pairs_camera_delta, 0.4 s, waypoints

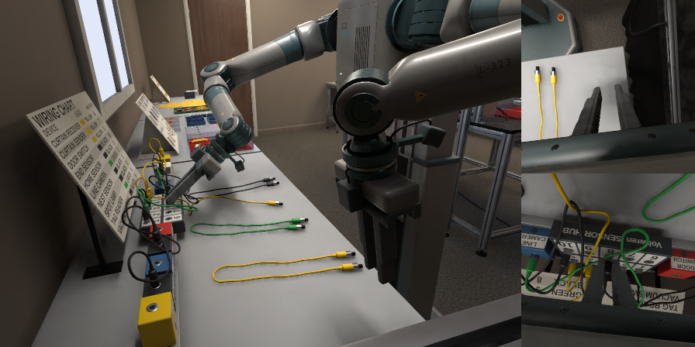R -250 67 882, -71 70 6, 26 35 -90, 13. L 183 144 486, 22 89 40, 26 34 -90, 24. Base. Camera 447, -6 -93 -36

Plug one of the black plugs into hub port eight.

R: position x=+0 y=+0 z=+1 rotation rx=+0.4 ry=+0.4 rz=-1.0 grip=-13 | L: position x=-2 y=+1 z=+0 rotation rx=-0.1 ry=+0.1 rz=+0.0 | base forward=+0 left=+0 turn_left=+0.0
